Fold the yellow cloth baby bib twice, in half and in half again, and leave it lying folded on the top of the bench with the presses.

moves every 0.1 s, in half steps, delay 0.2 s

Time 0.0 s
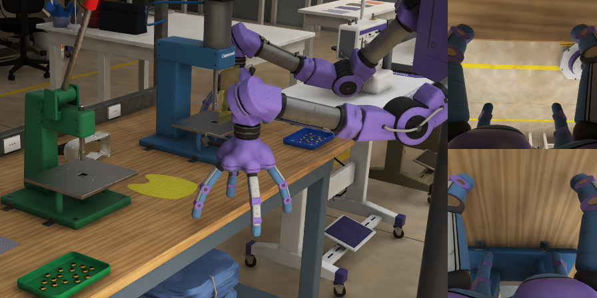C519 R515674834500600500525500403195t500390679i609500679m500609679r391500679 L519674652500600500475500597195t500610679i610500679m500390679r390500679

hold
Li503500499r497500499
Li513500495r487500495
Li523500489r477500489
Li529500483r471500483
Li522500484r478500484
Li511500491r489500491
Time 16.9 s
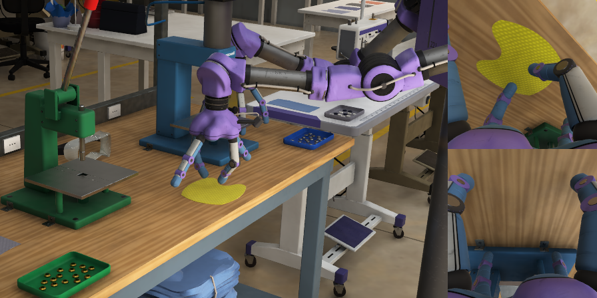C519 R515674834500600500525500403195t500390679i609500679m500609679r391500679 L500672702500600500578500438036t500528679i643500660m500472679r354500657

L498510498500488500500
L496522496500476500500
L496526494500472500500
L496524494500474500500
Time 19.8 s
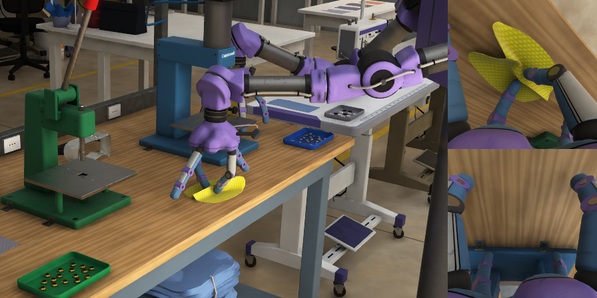C519 R515674834500600500525500403195t500390679i609500679m500609679r391500679 L500680702499600500579501438013t500516678i642500661m500483679r354500657

Lt500496500m500504500
Lt500497501m500504501
Lt500501500m500501500
Lt500489493i502500498m500517490r503500503
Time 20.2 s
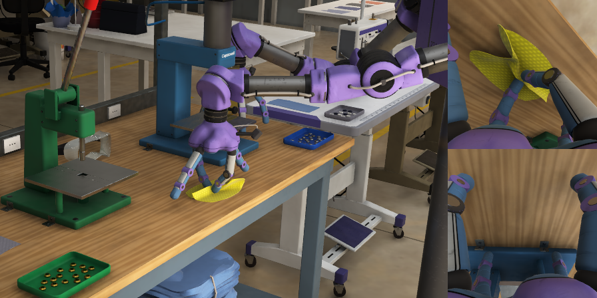C519 R515674834500600500525500403195t500390679i609500679m500609679r391500679 L500680702499600500579501438000t500510678i642500661m500490678r354500657

L504512500t500477485i498500501m500532477r507500506
Lt500469478i495500504m500541465r507500506
Li494500505r508500506
Li495500503r508500506
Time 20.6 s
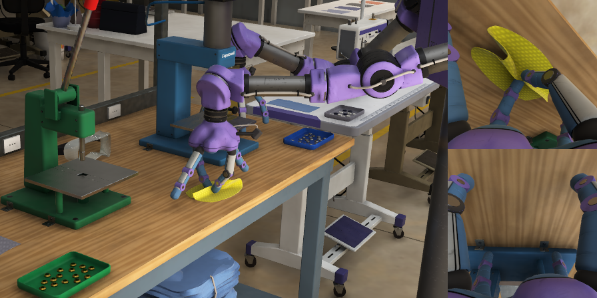C519 R515674834500600500525500403195t500390679i609500679m500609679r391500679 L500680702499600500579501438000t500510679i641500662m500491679r355500659

Li496500502r508500506
Lt500472479i496500502m504540467r508500505
Li492500505r508500505
Li492500505r507500504
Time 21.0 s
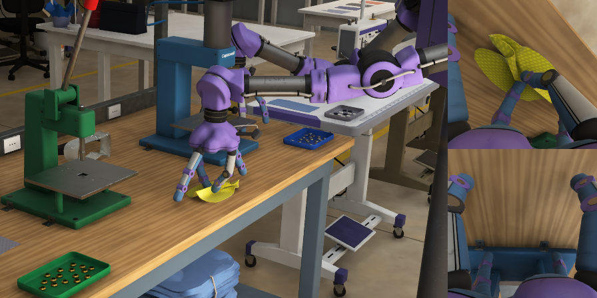C519 R515674834500600500525500403195t500390679i609500679m500609679r391500679 L500680702499600500579501438000t500508678i631500669m496492678r367500668

Li492500504r508500504
Li496500502
Li497500501r506500503
Li496500502r506500503
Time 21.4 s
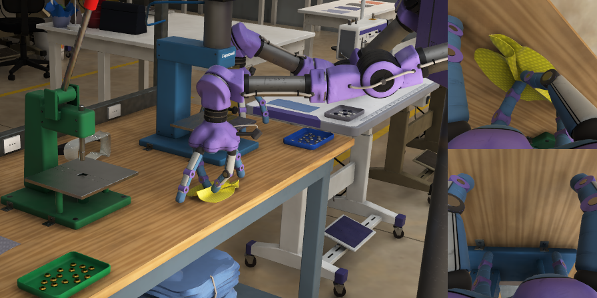C519 R515674834500600500525500403195t500390679i609500679m500609679r391500679 L500680702499600500579501438000t500508678i624500674m496493678r375500673

L500508502
L486506514508502508500i496500501
L470502526514502518500
L464500530518500522500
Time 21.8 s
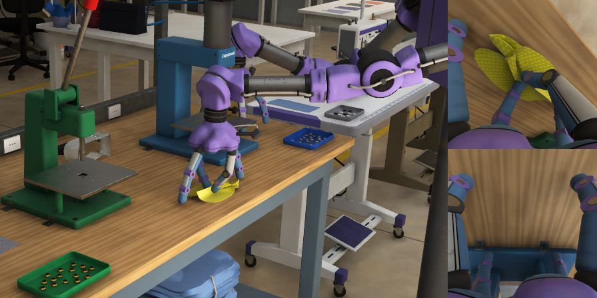C519 R515674834500600500525500403195t500390679i609500679m500609679r391500679 L500680702499600500579500438000t500508678i618500676m496493678r383500677

L462500532518500522500m504539467
L460500532516500522500
L462496530514500520500
L476478520510500512500
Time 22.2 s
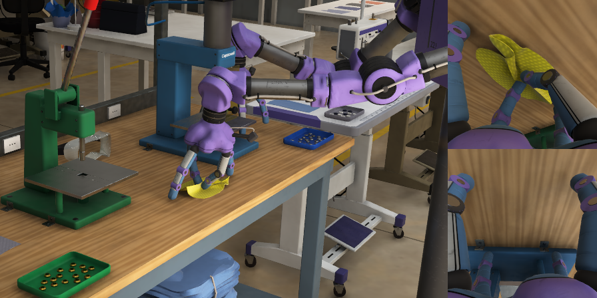C519 R515674834500600500525500403195t500390679i609500679m500609679r391500679 L493680708486598511577518439000t500508678i615500677m496493678r384500677

L494458504
L512456490
L528468478
L538484468502500502500
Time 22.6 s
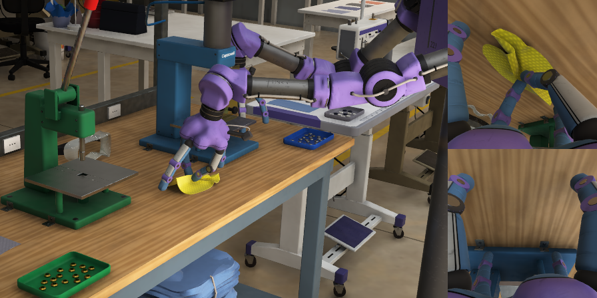C519 R515674834500600500525500403195t500390679i609500679m500609679r391500679 L487676713477596518575529441000t500508678i615500677m496493678r384500677

L540494466
L528502478
L510502492500500500500
hold
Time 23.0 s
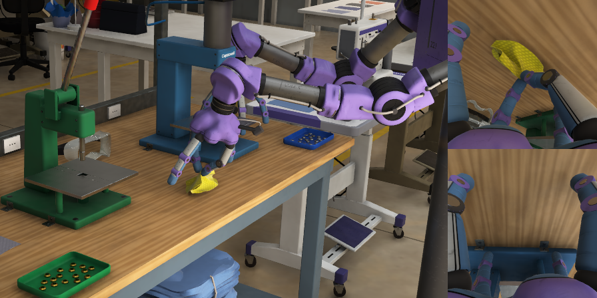C519 R515674834500600500525500403195t500390679i609500679m500609679r391500679 L494670707476595518575531441000t500508678i615500677m496493678r384500677

hold
hold
L518502486504502504500
L538504470506502508500
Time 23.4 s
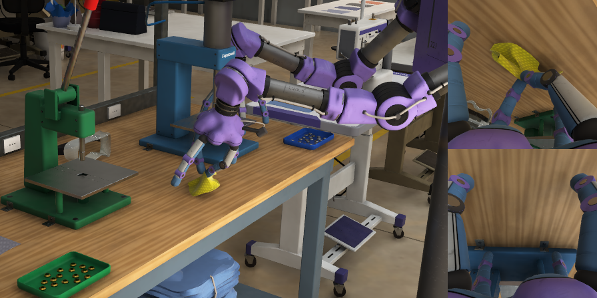C519 R515674834500600500525500403195t500390679i609500679m500609679r391500679 L495671706476595518575531441000t500508678i615500677m496493678r384500677

L546510462508500510500
L544514464512500512500
L544518466512500514500
L544520466510500512500
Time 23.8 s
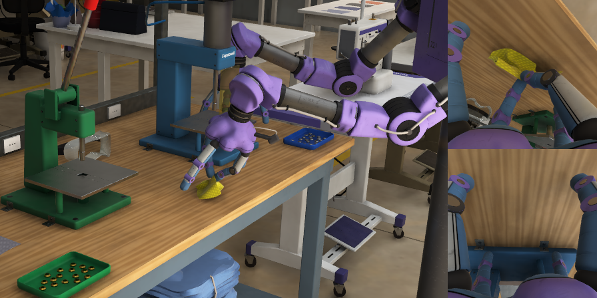C519 R515674834500600500525500403195t500390679i609500679m500609679r391500679 L503672701470593523573538443000t500509678i615500677m496493678r384500677

L542520468508500510500
L538520468508500508500
L524512480
L508504492502500502500
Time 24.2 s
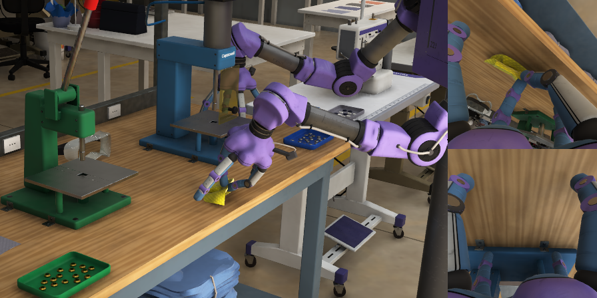C519 R515674834500600500525500403195t500390679i609500679m500609679r391500679 L512676694462588529569548446000t500509678i615500677m496493678r384500677

hold
hold
hold
hold
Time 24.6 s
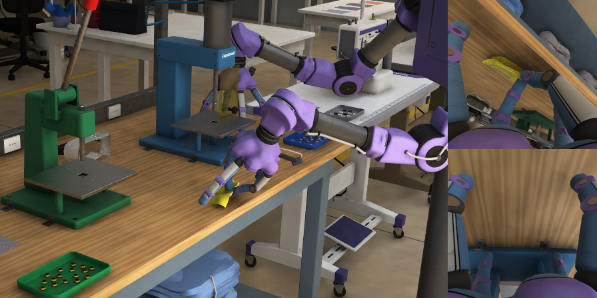C519 R515674834500600500525500403195t500390679i609500679m500609679r391500679 L514676692460587531568550447000t500509678i615500677m496493678r384500677

L472490522498498498500
L444478544496496496500
L430470554494494496500
L432474552494494496500
L432476552494492496500
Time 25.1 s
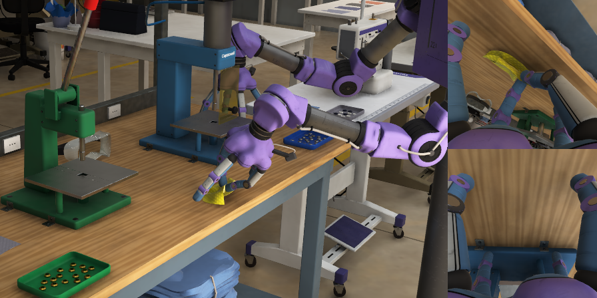C519 R515674834500600500525500403195t500390679i609500679m500609679r391500679 L508674696461588529569548447000t500509678i615500677m496493678r384500677

L430478554492490496500
L430480554492486494500
L436484550492486494500
L460490532494492498500
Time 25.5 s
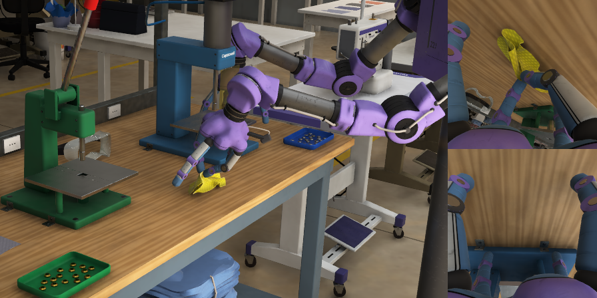C519 R515674834500600500525500403195t500390679i609500679m500609679r391500679 L493670707463590523574543449000t500509678i615500677m496493678r384500677

L486496512
hold
hold
L500500500
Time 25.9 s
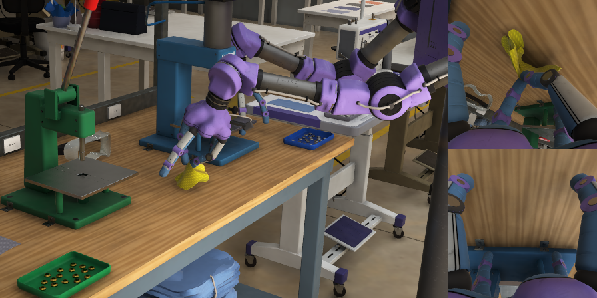C519 R515674834500600500525500403195t500390679i609500679m500609679r391500679 L485668714465592517579539452000t500509678i615500677m496493678r384500677

hold
hold
hold
hold
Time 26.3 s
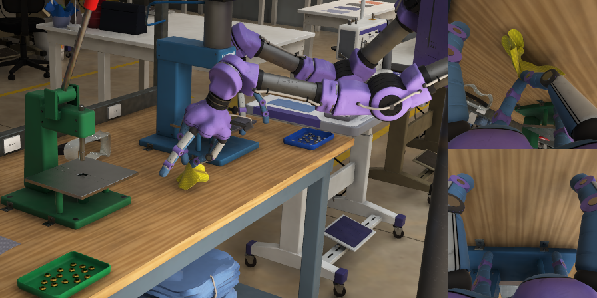C519 R515674834500600500525500403195t500390679i609500679m500609679r391500679 L485668714465592517578539452000t500509678i615500677m496493678r384500677

hold
hold
hold
hold
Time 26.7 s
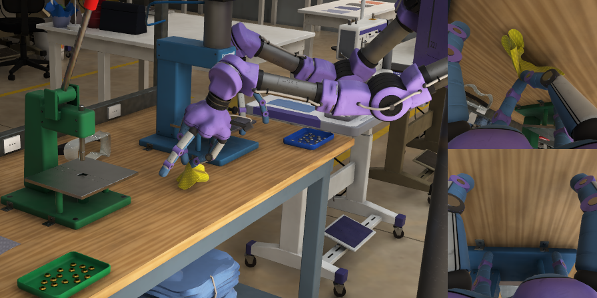C519 R515674834500600500525500403195t500390679i609500679m500609679r391500679 L484668714465592517578539452000t500509678i615500677m496493678r384500677

L518514472506500508500
L540528442512500518500
L554538424516500522500
L554534424516502522500
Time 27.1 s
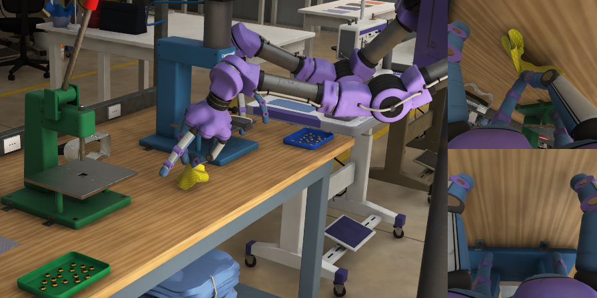C519 R515674834500600500525500403195t500390679i609500679m500609679r391500679 L485668712463591518577542452000t500509678i615500677m496493677r384500677

L554532424516502520500
L554528424514502518500
L552522424510502510500
L550516428
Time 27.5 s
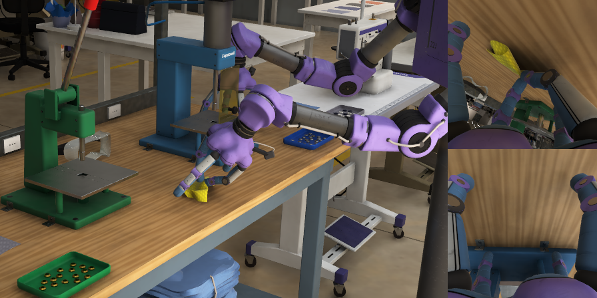C519 R515674834500600500525500403195t500390679i609500679m500609679r391500679 L496675696449581528570558457000t500509678i615500677m496494677r384500677

L534510452
L514506482
L500500498
hold
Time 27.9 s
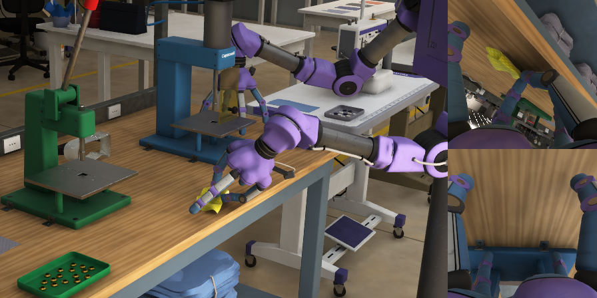C519 R515674834500600500525500403195t500390679i609500679m500609679r391500679 L506678683446578532566563460000t500509678i615500677m496494677r384500677

Li501500500
Lt500478484i507500497m504530476r493500497
Lt500493494i516500492m504509492r483500491
Lt500506500i521500487m505492501r478500486
Lt500508501i516500489m505489502r482500488
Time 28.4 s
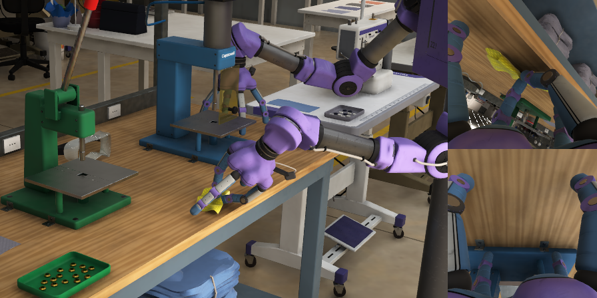C519 R515674834500600500525500403195t500390679i609500679m500609679r391500679 L506678682446578532567563460000t500509678i617500676m495494677r383500677

Lt500508501i514500490m506489503r486500489
Lt500504501m501494502r491500493
Lt500501500i506500495m500499501
Lt500502500i503500497m499499500
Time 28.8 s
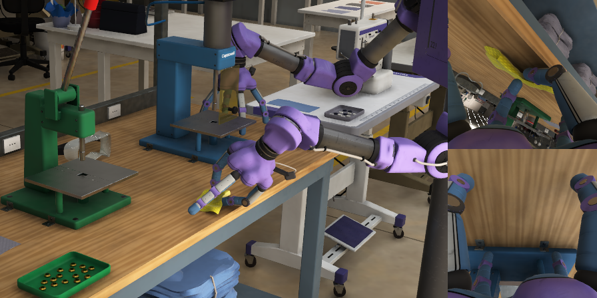C519 R515674834500600500525500403195t500390679i609500679m500609679r391500679 L506678682446578532567563460013t500517679i639500663m500484678r358500661

hold
L500498500t500505500m500496499
L502490498m500496500
L504480496t500507501m500495500
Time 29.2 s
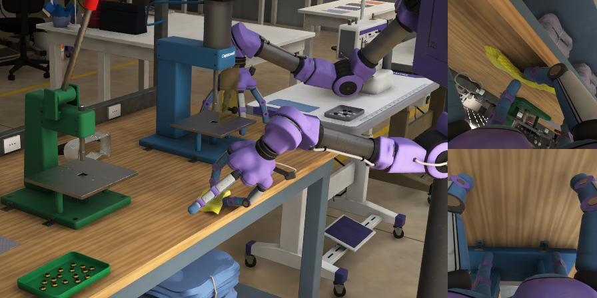C519 R515674834500600500525500403195t500390679i609500679m500609679r391500679 L506678682446578532567563460016t500518678i645500658m500482679r355500658

L506468496m500494500
L504458496500502500500t500504500m500494500
L498458502496510492500
L490468506490520484500
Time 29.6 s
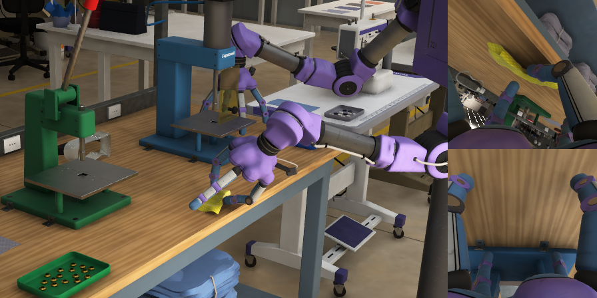C519 R515674834500600500525500403195t500390679i609500679m500609679r391500679 L507674682446578532567563460029t500525679i646500657m500477678r354500658

L486476510488526480500t500501500
L488482510486528482500
L490490510484528484500
L490496512482528484500
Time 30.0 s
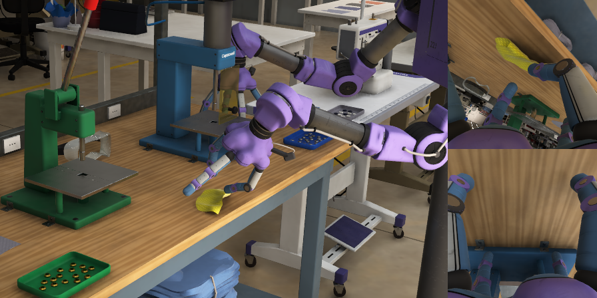C519 R515674834500600500525500403195t500390679i609500679m500609679r391500679 L506667683457584534566554448035t500527679i646500657m500473679r354500658

L488498512482528486500
L490498514482528486500
L492500512482528488500
L490500514482530488500
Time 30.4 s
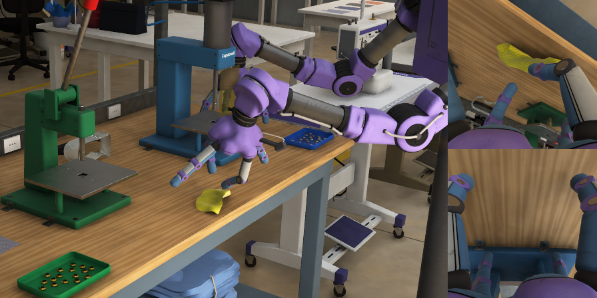C519 R515674834500600500525500403195t500390679i609500679m500609679r391500679 L504666685474592530558540429036t500528679i646500657m500473679r354500658

L492500510482530490500
L492500510482528490500
L496502508482528492500
L496500506482530494500
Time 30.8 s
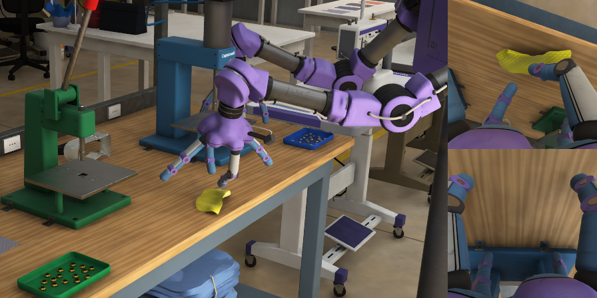C519 R515674834500600500525500403195t500390679i609500679m500609679r391500679 L503666687487596523546527415036t500528679i646500657m500473679r354500658

L498502504482530496500
L498504502482530496500
L500506502482532496500
L500506502484530498500
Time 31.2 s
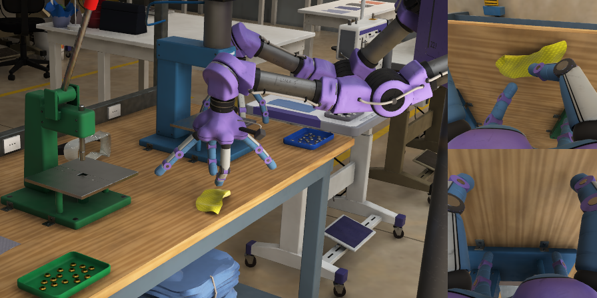C519 R515674834500600500525500403195t500390679i609500679m500609679r391500679 L502667688497599511524511404036t500528679i646500657m500473679r354500658

L500504500490518500500
hold
L500502500498502500500
hold
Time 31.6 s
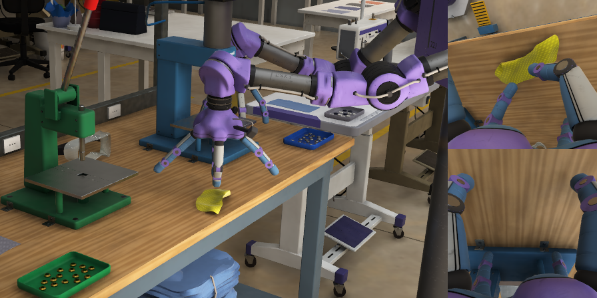C519 R515674834500600500525500403195t500390679i609500679m500609679r391500679 L502668688500600501505501400036t500528679i646500657m500473679r354500658

hold
L496518496500506504500
L492536492500512506500
L492546488500516506500
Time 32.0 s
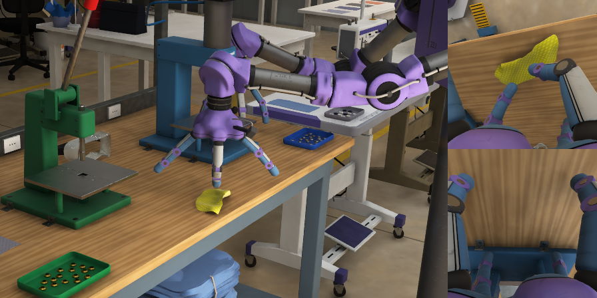C519 R515674834500600500525500403195t500390679i609500679m500609679r391500679 L502668688500600500504500400036t500528679i646500657m500473679r354500658

L490542490500516506500
L494534494
L498522498
L500514500500500502500
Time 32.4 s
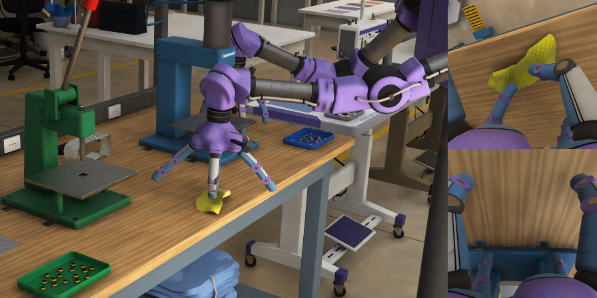C519 R515674834500600500525500403195t500390679i609500679m500609679r391500679 L501677686496600500493500400036t500528679i646500657m500473679r354500658

L500512500
L500510500
hold
Lm500499501
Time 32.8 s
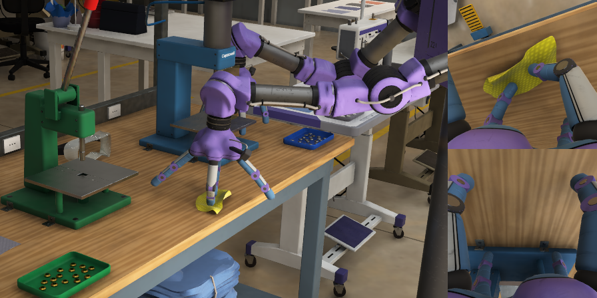C519 R515674834500600500525500403195t500390679i609500679m500609679r391500679 L500680686495600500492500400035t500527678i646500657m500473678r354500658

Lt500501501
Lm499498501
hold
Lt500496501m499503501
hold
Lt500495500m500504500
Lt500495500m500505500
Lt500495500
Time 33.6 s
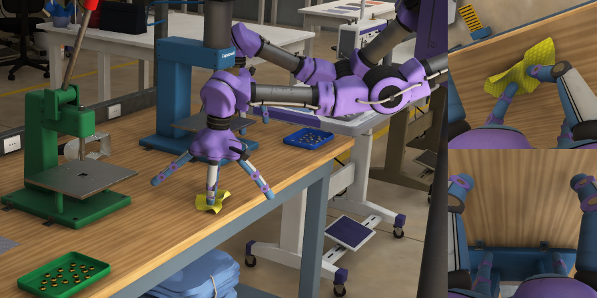C519 R515674834500600500525500403195t500390679i609500679m500609679r391500679 L500680686495600500492499400029t500524679i646500657m500475679r354500658

Lt500496500m500504500
Lt500495500m500504500
Lt500496500m500504500
Lt500496501m500504501
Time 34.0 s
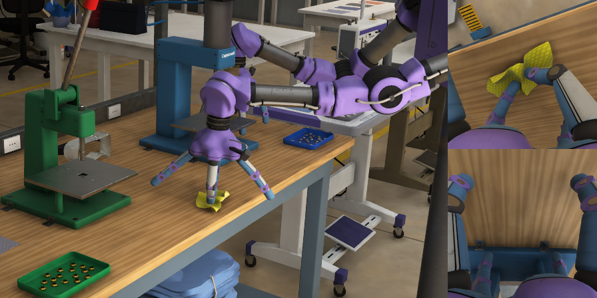C519 R515674834500600500525500403195t500390679i609500679m500609679r391500679 L500680686495600500492500400016t500516678i646500657m500481678r354500658

Lt500496501m500504501
Lt500496500m500504500
Lt500495500m500505500
Lt500495500m500505500
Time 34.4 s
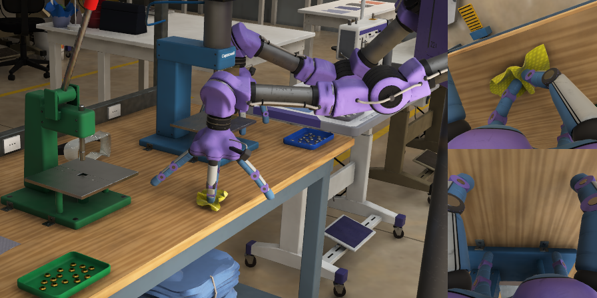C519 R515674834500600500525500403195t500390679i609500679m500609679r391500679 L500680686495600500492500400005t500510679i646500657m500486679r354500658

Lt500495497i499500501m500508496r501500500
Lt500482488i496500504m500525483r504500503
Lt500471480i493500506m500539470r508500506
Lt500469477i492500506m500542466r508500506
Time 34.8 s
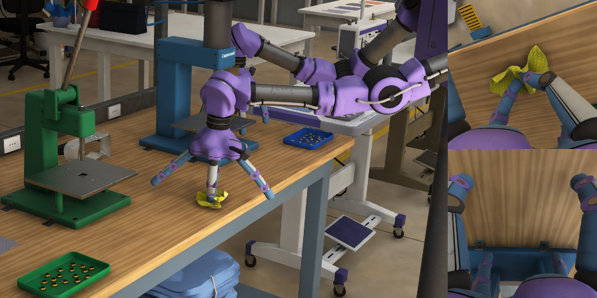C519 R515674834500600500525500403195t500390679i609500679m500609679r391500679 L500680686495600500492500400000t500508679i645500658m500488679r356500659

Li492500506r508500506
Li492500506r508500506
Li492500505r508500505
Li492500505r508500505
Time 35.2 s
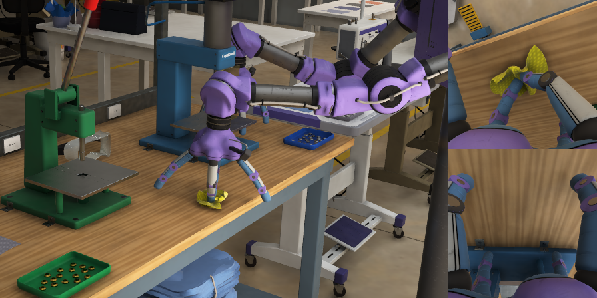C519 R515674834500600500525500403195t500390679i609500679m500609679r391500679 L500680686495600500492500400000t500507679i636500665m500488679r365500666

Li492500505r508500505
Li492500505r508500505
L502506500i491500505r508500504
L502478500i491500504r508500504
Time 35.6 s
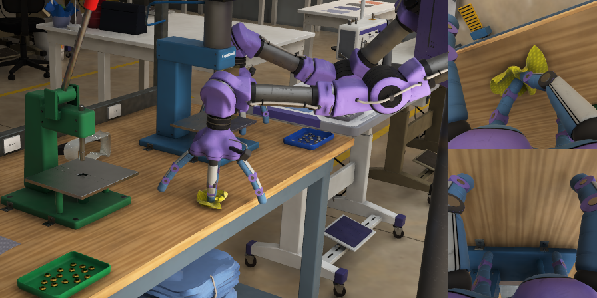C519 R515674834500600500525500403195t500390679i609500679m500609679r391500679 L500680686495600500492500400000t500507679i626500672m500488679r375500672

L502446502502498498500r506500503
L496428508506494494500i496500502
L490432514512488490500
L484448518516480494500
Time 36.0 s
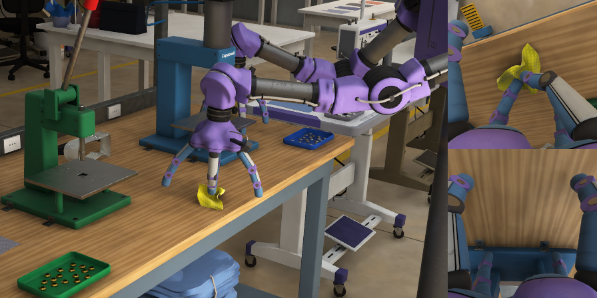C519 R515674834500600500525500403195t500390679i609500679m500609679r391500679 L500673686496600501493501400000t500507679i617500676m500488679r383500677

L484468520518474498500
L484484522520470502500
L482488522520468504500
L486492522520468504500
